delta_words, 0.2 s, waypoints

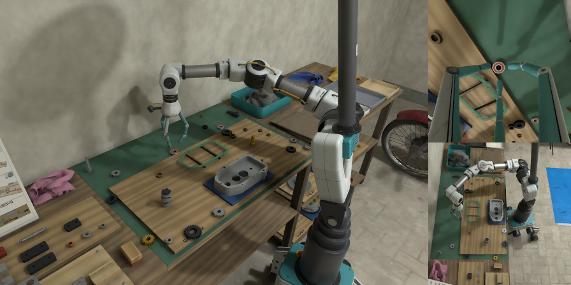R -156 809 1191, 0 100 0, 27 0 96, 46, tips 0 -30 199, 26 15 198, -25 14 199. Base. Camera 872, 2 56 83, 100 -3 0

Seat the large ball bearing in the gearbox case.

R right 4 down 16 away 2 tipnear 1 open 8t500498500i504502501m496502501 B500500500
